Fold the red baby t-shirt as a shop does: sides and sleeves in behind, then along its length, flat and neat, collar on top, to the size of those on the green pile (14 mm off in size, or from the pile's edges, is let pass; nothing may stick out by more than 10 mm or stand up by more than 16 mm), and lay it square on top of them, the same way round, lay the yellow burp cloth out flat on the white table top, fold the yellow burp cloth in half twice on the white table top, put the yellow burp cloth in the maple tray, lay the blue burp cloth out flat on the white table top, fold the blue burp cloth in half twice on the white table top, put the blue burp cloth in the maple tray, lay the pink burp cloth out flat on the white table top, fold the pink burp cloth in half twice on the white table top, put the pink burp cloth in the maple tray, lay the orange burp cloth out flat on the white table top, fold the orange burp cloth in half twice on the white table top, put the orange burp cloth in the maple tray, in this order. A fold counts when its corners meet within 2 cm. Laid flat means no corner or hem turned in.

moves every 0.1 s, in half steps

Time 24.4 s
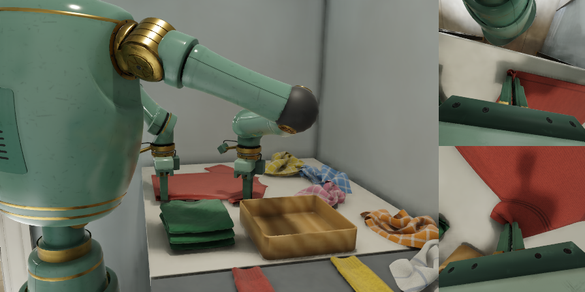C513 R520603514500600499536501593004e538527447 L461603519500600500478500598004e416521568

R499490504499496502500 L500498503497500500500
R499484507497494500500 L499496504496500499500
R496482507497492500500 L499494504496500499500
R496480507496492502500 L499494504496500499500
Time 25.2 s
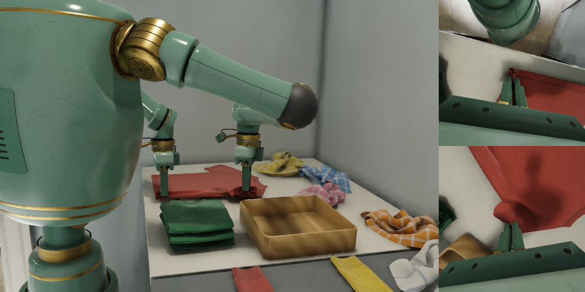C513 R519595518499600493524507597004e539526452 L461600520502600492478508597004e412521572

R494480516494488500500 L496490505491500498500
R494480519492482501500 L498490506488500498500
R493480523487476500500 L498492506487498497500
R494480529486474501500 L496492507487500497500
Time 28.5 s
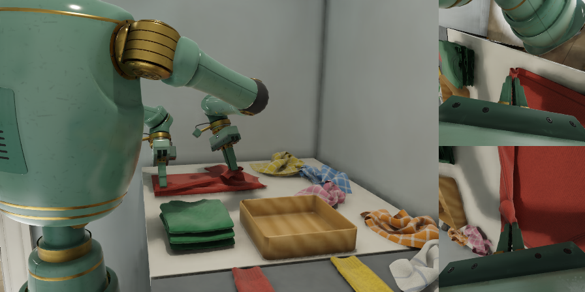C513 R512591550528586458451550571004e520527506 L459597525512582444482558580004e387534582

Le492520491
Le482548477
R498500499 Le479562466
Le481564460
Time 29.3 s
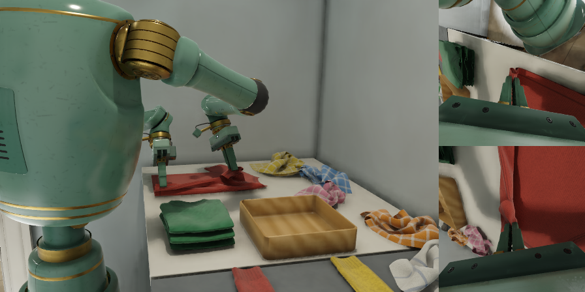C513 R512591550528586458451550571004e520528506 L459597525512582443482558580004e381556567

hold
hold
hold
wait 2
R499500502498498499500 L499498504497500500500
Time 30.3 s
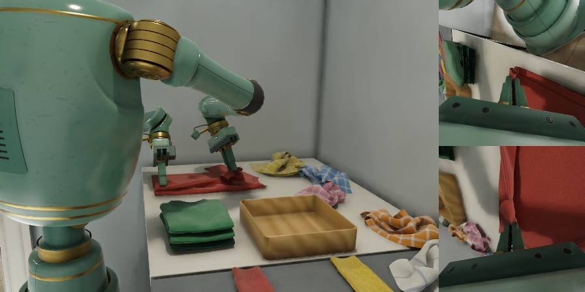C513 R511592552533584457449554567004e517528509 L459596528514578439483563576004e379559564

R498510512495490493500 L498500506488500498500
R497512513494490495500 L499504502487500497500
R496512515494490495500 L499506502487500497500
R495514512495492493500 L499506502490500497500
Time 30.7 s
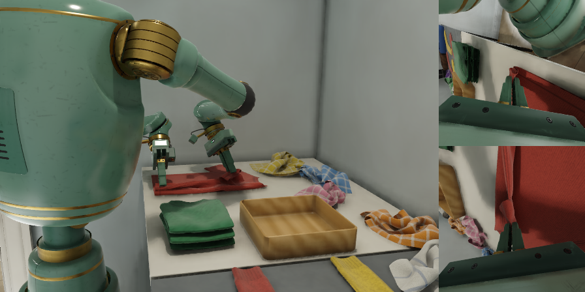C513 R511595555539580455447559560004e511530513 L459597529515571432484570570004e378560563

R497516510494494492500 L499506502491500498500
R496514507494494495500 L498504499491500498500
R496510507495494496500 L498504499493500499500
R496506505
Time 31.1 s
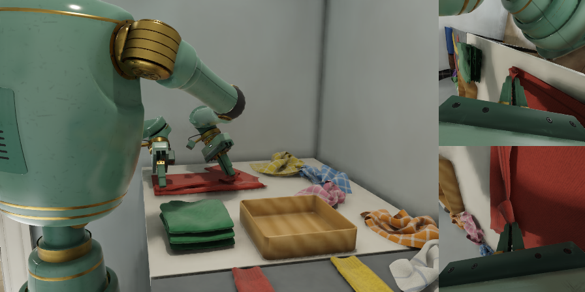C513 R510598557545576454447564555004e505533516 L458599529516567427485575565004e378561562

L500500500
hold
hold
R500500497 L500500497
R501500496 L501500496
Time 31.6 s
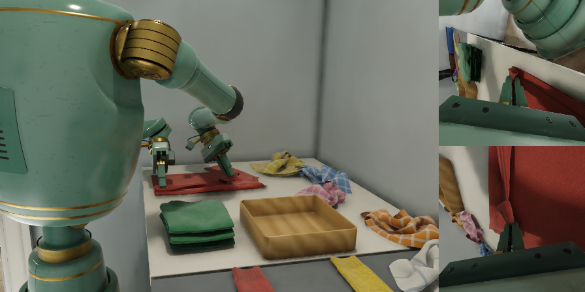C513 R510598557545576454447565555004e505533516 L459599529516566427485575565004e378561562

R502500494 L501500493498498499500
R502498491 L501500493
R501498493 L501500496
R500498494501500498506 L500500494500500500505
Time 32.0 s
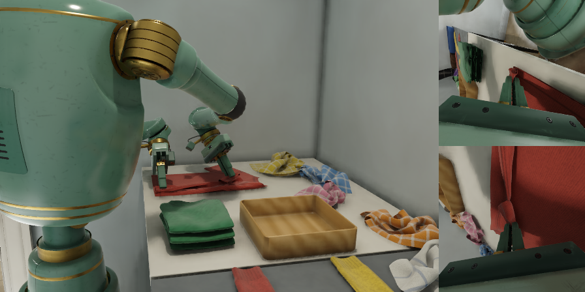C513 R510598555545576454447565555004e507533515 L459599528517566427485575564004e378561561

R501498493 L500500494
R504496493500500500511 L501498496500500500506
R504494495 L502496494
R503494497500500500505 L501494496501500498505
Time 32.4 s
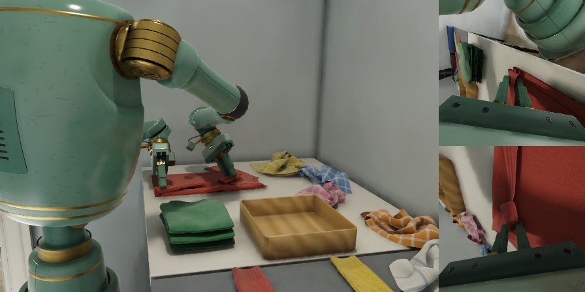C513 R511598554545576454447565555017e508532514 L459599527517566427485575564014e378561561

R503494497 L500494497
L500496497
R501498498
hold
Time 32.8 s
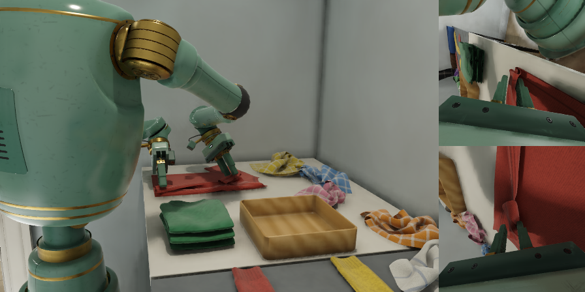C513 R512597554546576454447565555022e509532514 L459598527518566427486575565019e377561561

hold
R495498503 L499498504
R491498508 L497498510e501500498
R489498509 L494498513499502502500
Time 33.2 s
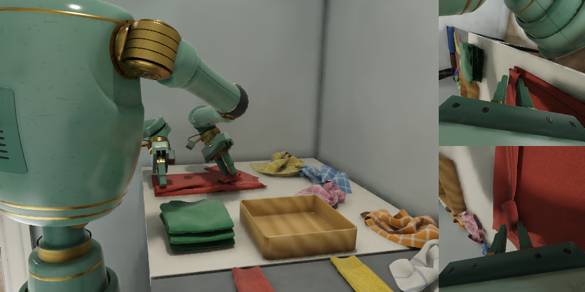C513 R510597555546576454447565555022e508532515 L459598528517566427486575564019e377561561

R488498511 L494498513
R486496514499500502500 L496496517
R481496516 L495494522
R483494517 L493494520502500501500
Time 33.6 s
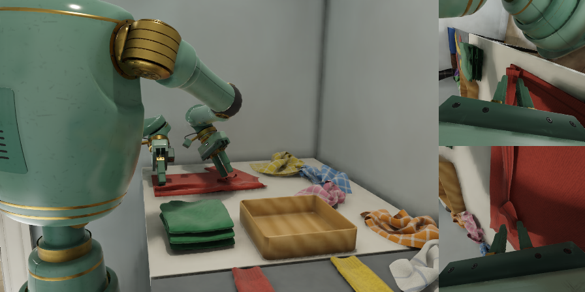C513 R507596558545576454446565554022e504531518 L458597532516566427486575564019e377560563

R486494517503500503500 L494494519504500501500
R486490517506500505500 L496490520509500502500
R486486517509500508500 L496484520512500502500
R489482517509500511500 L494482516513500503500
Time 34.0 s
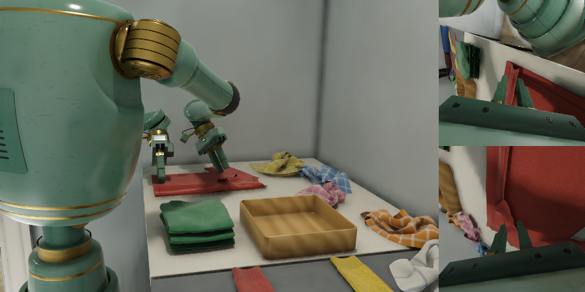C513 R504594562541581457444559558022e503530519 L457594537516571431484570569019e376558566

R490480515508500509500 L496482515513500503500
R491480514508500506500 L497484513510500503500
R494482510508500506500 L497486510509500502500
R496490505 L498490506
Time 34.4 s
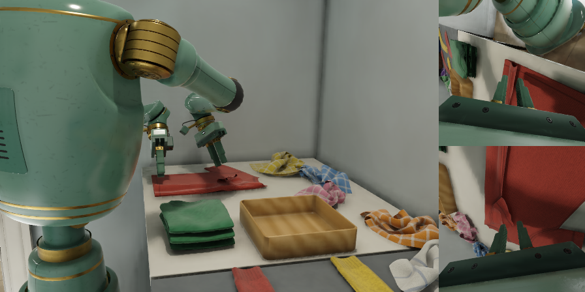C513 R502590565537585462441553560022e505528519 L456591539514576437483565574019e376555569

hold
hold
hold
R505500488505500504495
R511500478509500508488
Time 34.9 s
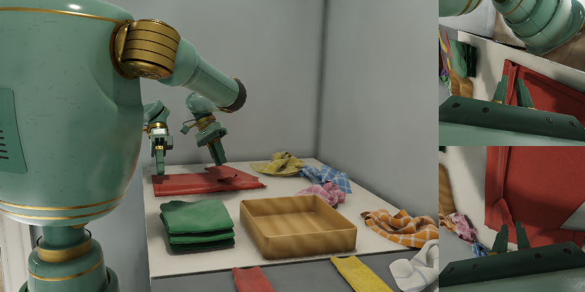C513 R503590564535587464439550562010e507528518 L456591540514576437483565574019e376554570

R517500470511502512500
R517502467514502514500
R517506465516500516500
R520510464516500516490
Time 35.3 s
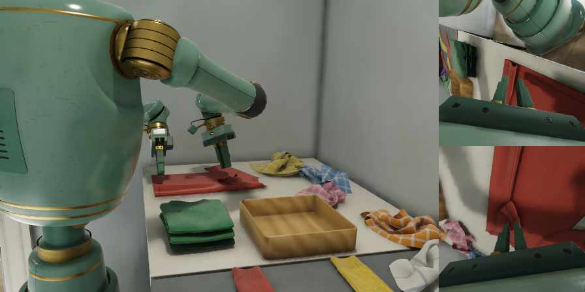C513 R507591556525593474435536567000e519530506 L456591540514576437483565574019e376554570

R520512464516500516500
R518514466517500517500
R516520469516500516500
R512526476514500514500
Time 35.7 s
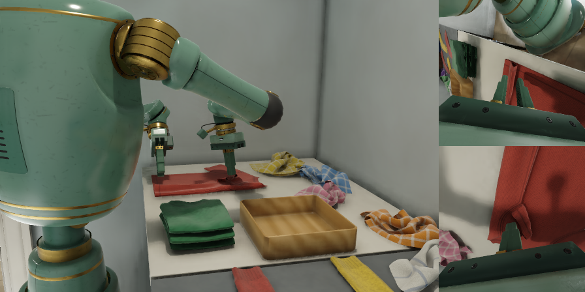C513 R511595549514598486432519570000e527534491 L456591540514576437483565574019e376554570

R505530488509500508500
R500530497503500503500
R496518502
R499504502
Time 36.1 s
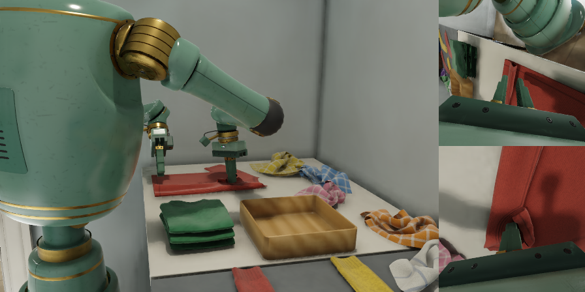C513 R511600549511599489431516571000e527537486 L456591540514576437483565574019e376554570

hold
hold
hold
R496500502
R490500505502502501500
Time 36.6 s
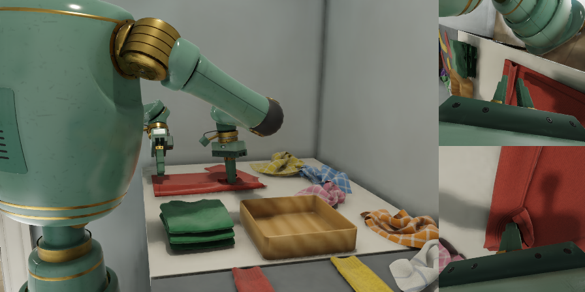C513 R511600549511599489431516571000e527537487 L456591540514576437483565574019e376554570

R488498508
R488500511500500500500
R488500511
R485498511
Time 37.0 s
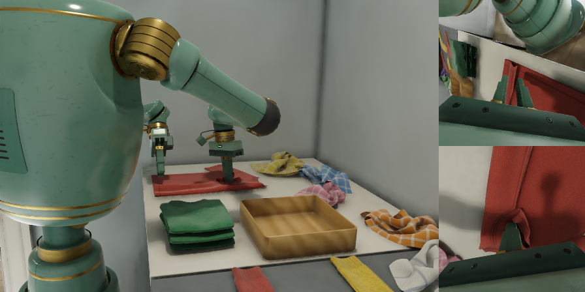C513 R508600552511599489431515571000e526538489 L456591540514576437483565574019e376554570

R484498513
R483498514
R483496514
R484498513502500501500
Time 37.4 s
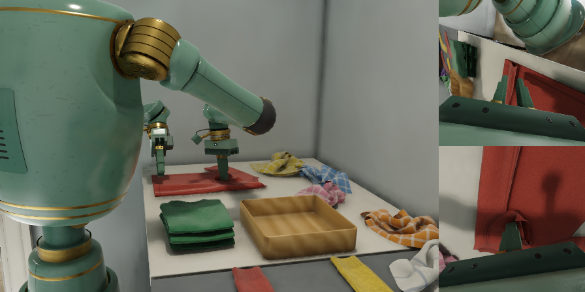C513 R505600554511599489431515571000e524538493 L456591540514576437483565574019e376554570

R484500513
R484500513
R484500513
R481500513
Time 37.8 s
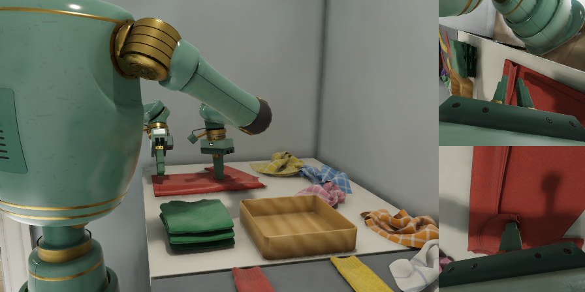C513 R501600558510599490431514571000e521538496 L456591540514576437483565574019e376554570

R484500513
R488500511
R491500508
R491500508
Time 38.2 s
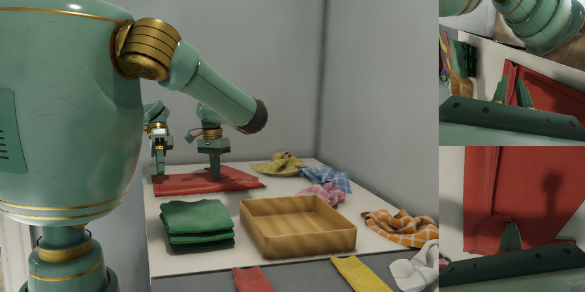C513 R498600560510599490431514571000e519539498 L456591540514576437483565574019e376554570

hold
hold
hold
Le502512488
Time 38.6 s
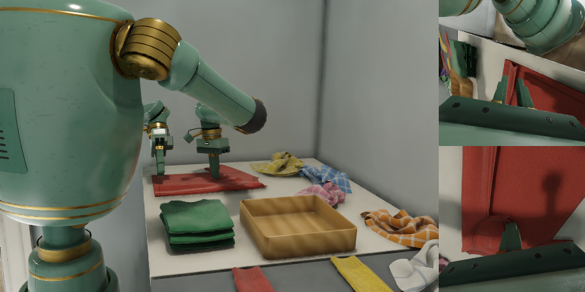C513 R498600561510599490431514571000e519539499 L456591540514576437483564575019e376554570

L498498499e506526471
Le511532459
Le513530453
Le515526458
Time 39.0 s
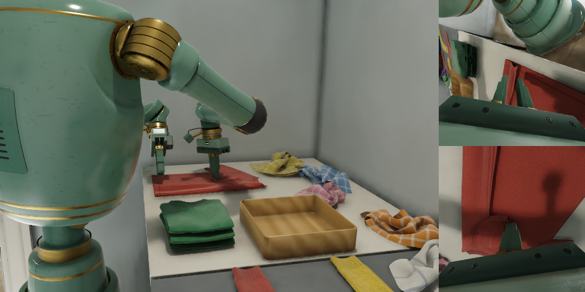C513 R498600561510599490431514571000e519539499 L456591540514576437483565574019e378561562

hold
hold
hold
hold
R498490506502500501500 L499500504504500501500
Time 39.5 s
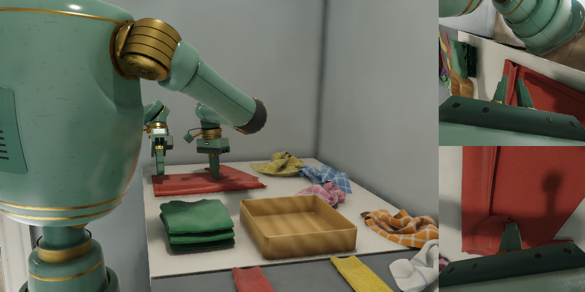C513 R498600561510599490431514571000e519539499 L456591540514576437483565574019e379562559

R497480513503500503500 L497500513510500503504
R494476519503500503500 L496498517513500503500
R493476523505498504500 L494498519516500503500
R494480526505498504500 L493500520517502504500
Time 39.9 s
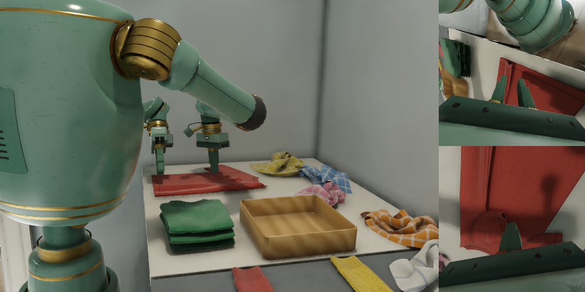C513 R497596565508599492431511571000e519537501 L455591543512582445482557580023e379561561

R494484529505500504514 L493500523517500504505
R496490533505500504510 L492500528520500504500e499494510
R500494537506500502512 L491500526522500505500
R505496541507500501500 L492498528522500505500
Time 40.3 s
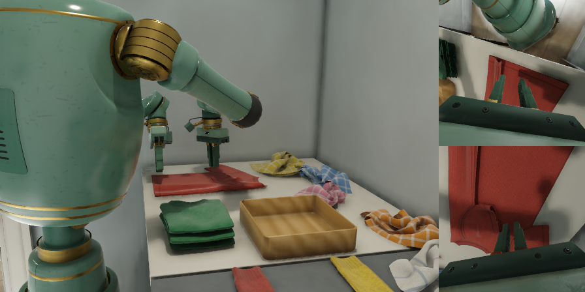C513 R496594571505600495430507571010e516536506 L454591548510589456481545587028e379559564

R509496545507500501511 L493498530522500505506
R508496546507500501500 L491500532522500505500
R505496546507500501500 L490502531522502505500
R505498544507500501500 L491506529522500505500
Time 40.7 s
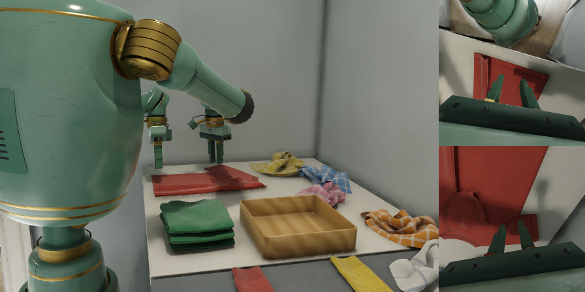C513 R498593582504600500430503572027e511534511 L452591556505596473479527594034e379556568

R506500542506500500508 L492512528520500504500
R505506538 L491518529520500504500
R501512533 L491522529520500504500e498508490
R501518527504500498500 L491522526517500504500
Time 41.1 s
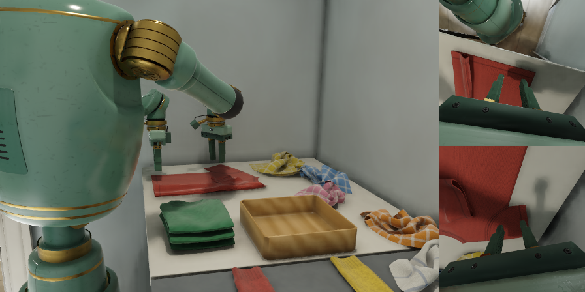C513 R499595591504600502430501572035e504532518 L450595563502599489478512597034e378556567

R501520524 L492518522516500503500
R500522521 L493518520513500503500
R499518520 L496516517512500502500
R499510510 L498508509507500501500
